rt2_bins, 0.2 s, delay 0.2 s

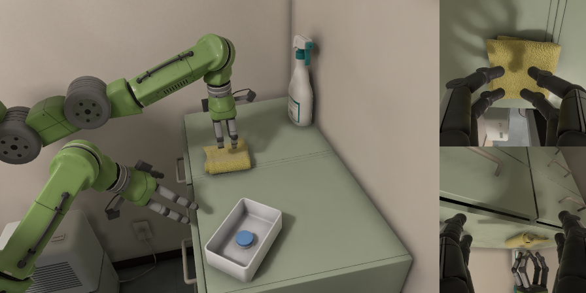R 493 116 5, 55 32 -77, -50 86 0, 126, tips 18 -74 147, 18 74 147, -18 74 147, -18 -74 147. L 655 277 26, 0 4 -100, -2 -100 -4, 31, tips 18 28 145, 18 -19 143, -18 -19 143, -18 19 143. Camera 583 -473 556, 6 80 -59, 98 -15 -11

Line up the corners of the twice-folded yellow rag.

0 128 128 128 128 128 128 0 128 128 128 128 128 128 128 128 128 128 128 128 128 117 128 129 129 130 146 128 128 128 128 128 128 128 128 128 128 128 128
